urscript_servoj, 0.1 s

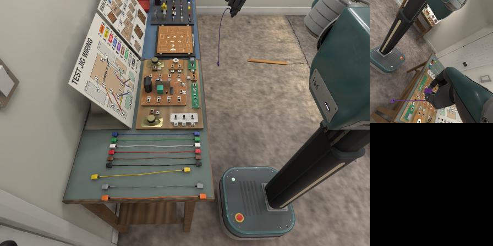R joints 109 120 -93 102 -56 102 76, 237 -489 1085, 25 0 -97, 0 100 0, 3, tips 17 34 124, 16 59 126, 6 45 62, -11 43 56, -22 42 51. Torso joints 749. Base. Camera 455 369 1550, -3 -57 -82, -100 3 1
servoj([1.8980, 2.0982, -1.6184, 1.7812, -0.9859, 1.7720, 1.3272])
rq_move(248)
set_thumb([0.017, 0.034, 0.124])
set_index([0.016, 0.059, 0.126])
set_middle([0.006, 0.045, 0.062])
set_ring([-0.011, 0.043, 0.056])
set_little([-0.022, 0.042, 0.051])
set_torso([0.749])
set_base([0.000, 0.000, 0.0000])

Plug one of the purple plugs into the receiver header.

servoj([1.8973, 2.0995, -1.6192, 1.7765, -0.9890, 1.7732, 1.3203])
rq_move(255)
set_thumb([0.021, 0.063, 0.112])
set_index([0.021, 0.032, 0.112])
set_ring([-0.011, 0.043, 0.055])
